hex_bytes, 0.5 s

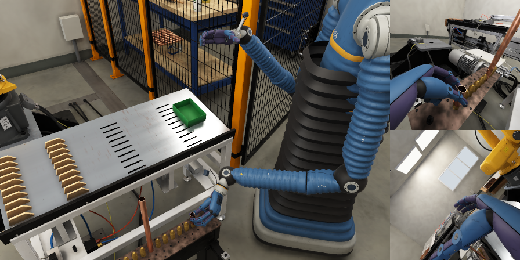R 103 452 1173, -10 -16 -98, -99 -4 11, 116, tips 15 -27 139, 23 111 142, 6 111 142, -11 111 137. L -11 1088 782, -78 60 -16, -20 0 98, 20, tips 14 -22 145, 24 -56 142, 6 -57 143, -9 -34 60. Camera 1151, 0 62 79, 100 0 0

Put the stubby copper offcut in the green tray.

8027FD7FC800800800000800800800800800800800800800800800800B328265867AC818834F558008008008008008008008008007FC7E47F3
